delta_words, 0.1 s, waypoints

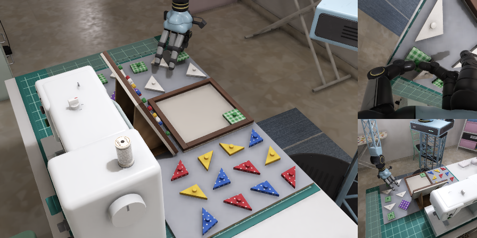R -13 799 1210, -4 100 -7, -48 -8 -87, 6, tips 0 -17 158, 30 109 169, 0 12 160, -30 109 169. Camera 863, -1 69 72, 100 2 0

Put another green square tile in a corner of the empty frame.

R right 23 up 14 near 42 cw 1 close 6t500502499i500500500m500497499r500500500
